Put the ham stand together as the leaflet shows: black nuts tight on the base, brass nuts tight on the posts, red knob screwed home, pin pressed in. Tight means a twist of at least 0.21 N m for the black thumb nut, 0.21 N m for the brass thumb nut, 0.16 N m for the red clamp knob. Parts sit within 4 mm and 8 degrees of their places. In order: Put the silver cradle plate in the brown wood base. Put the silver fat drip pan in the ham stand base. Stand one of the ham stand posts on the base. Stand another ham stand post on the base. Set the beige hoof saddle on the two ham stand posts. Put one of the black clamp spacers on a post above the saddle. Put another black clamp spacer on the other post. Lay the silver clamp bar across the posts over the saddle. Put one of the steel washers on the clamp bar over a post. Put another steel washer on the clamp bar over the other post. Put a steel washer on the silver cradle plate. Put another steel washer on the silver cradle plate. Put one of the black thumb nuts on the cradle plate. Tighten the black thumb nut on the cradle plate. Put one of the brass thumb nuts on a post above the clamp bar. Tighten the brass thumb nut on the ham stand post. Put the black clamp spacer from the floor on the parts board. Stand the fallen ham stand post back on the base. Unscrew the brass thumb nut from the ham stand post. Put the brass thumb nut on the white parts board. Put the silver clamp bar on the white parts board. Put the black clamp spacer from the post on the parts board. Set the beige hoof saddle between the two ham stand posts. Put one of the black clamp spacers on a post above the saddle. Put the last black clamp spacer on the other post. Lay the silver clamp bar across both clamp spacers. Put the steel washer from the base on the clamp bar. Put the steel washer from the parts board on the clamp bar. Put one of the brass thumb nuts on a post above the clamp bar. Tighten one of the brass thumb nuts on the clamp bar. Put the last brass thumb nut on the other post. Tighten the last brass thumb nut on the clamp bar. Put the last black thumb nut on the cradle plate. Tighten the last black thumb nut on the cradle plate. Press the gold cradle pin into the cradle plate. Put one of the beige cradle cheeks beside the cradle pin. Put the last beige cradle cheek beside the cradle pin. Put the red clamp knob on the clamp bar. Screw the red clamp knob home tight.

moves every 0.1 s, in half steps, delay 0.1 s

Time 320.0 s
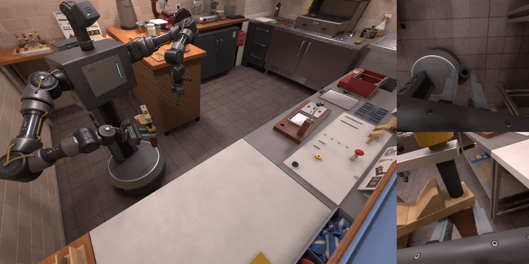C546 R442655399579540546550500414032e335635332 L468663480500600500536500407016e485569533

R498452499e498454499 L500454500e500454500
R500452500e500454500 L500454500e500456500
R500454500e500456500 L500454500e500454500
R500452500e500454500 L498454499e500454500
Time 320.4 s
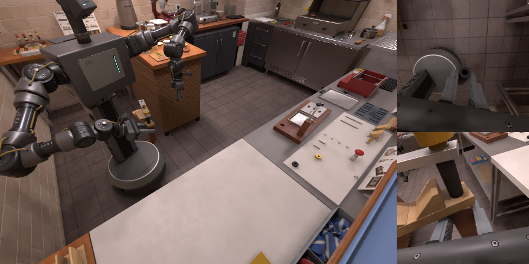C546 R442646399579540546550500414032e335626332 L468654480500600500536500407016e485560533

R499452502e500454500 L497454501e500454500
R497450501e500454500 L497454501e500454500
R497454501e498456499 L499456502e500456500
R498454499e498456499 L500456500e500456500
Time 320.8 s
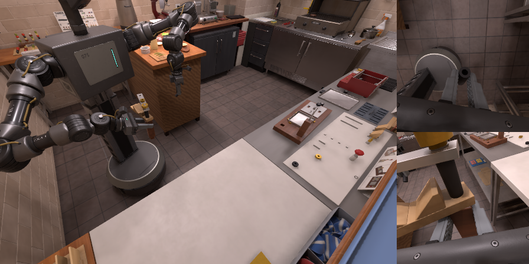C546 R442637399579540546550500414032e335617332 L468646480500600500536500407016e484551533

R500456500e500458500 L500458500e500458500
R500458500e500460500 L500460500e500460500
R499458502e500460500 L500460500e500460500
R499458502e500460500 L499460502e500460500
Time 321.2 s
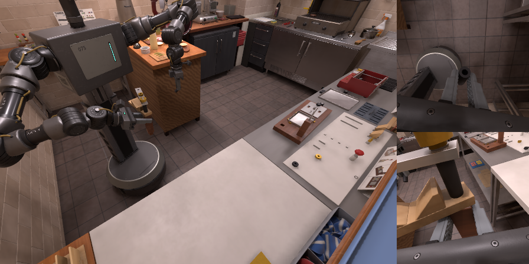C546 R442630399579540546550500414032e335609332 L468638480500600500536500407016e484543533

R499456502e497460501 L499460502e502460501
R497462501e497460503 L499464502e503462497
R497468501e495464502 L500470500e503466497
R498476499e497474501 L498476499e502474496
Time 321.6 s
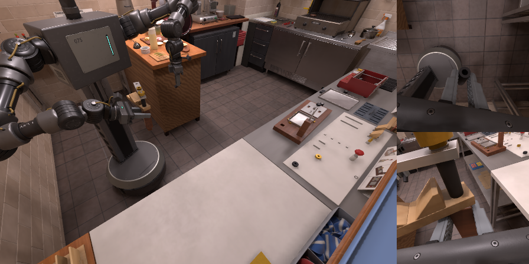C546 R442622399579540546550500414032e335601333 L468630480500600500536500407016e485535532

R500484500e500486500 L498486499e502484501
R500490500 L497492501
L499496502
hold
